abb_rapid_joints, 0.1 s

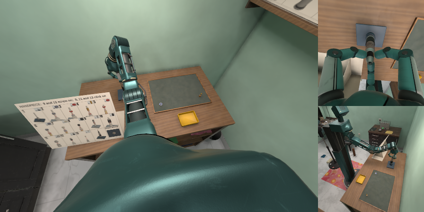R joints 4 59 64 35 -100 131, 668 23 983, 0 0 -100, -52 -85 0, 21, tips 0 -20 136, 16 9 136, -16 9 136. Torso joints 614. Base. Camera 98 -25 1493, 48 -19 -86, -36 -93 0
MoveAbsJ [3.9,59.1,63.9,35.2,-99.5,131.0], vmax, fine, tool0;
g_MoveTo 21.1;
Set_thumb [0.0,-20.0,136.0];
Set_index [15.6,9.0,136.1];
Set_middle [-16.1,9.3,135.9];
Set_torso [613.7];
Set_base [0.0,0.0,0.0];

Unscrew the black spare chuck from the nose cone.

MoveAbsJ [1.2,54.6,74.1,19.4,-92.9,156.2], vmax, fine, tool0;
g_MoveTo 22.7;
Set_thumb [0.0,-19.6,136.0];
Set_index [17.3,9.8,136.1];
Set_middle [-16.5,9.4,135.8];
Set_base [0.1,0.0,0.0];
